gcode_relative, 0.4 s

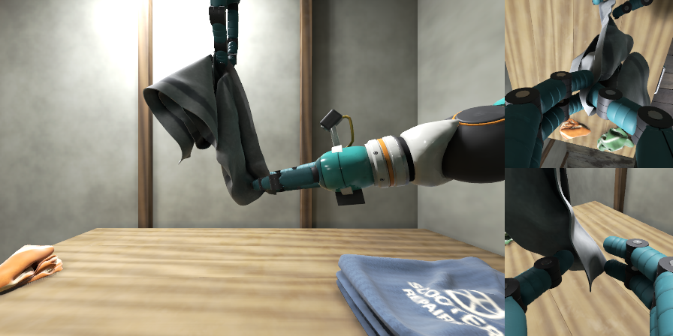R 484 -25 1088, 52 83 -20, 85 -53 0, 26, tips 0 -22 145, 12 21 147, -12 21 146. L 472 47 1292, 23 4 -97, -97 1 -23, 0, tips 0 4 144, 12 -4 145, -12 -6 146. Base. Head 0 0. Camera 198 0 1114, 100 0 0, 0 -100 0

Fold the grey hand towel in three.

T1 G91 G1 X-1.8 Y-0.8 Z0.1 A0.0 B0.0 C0.0 S19.9
T1 M100 (thumb) 0.0 2.6 -0.9
T1 M100 (index) 0.0 -3.3 -1.1
T1 M100 (middle) 0.0 -2.2 0.3
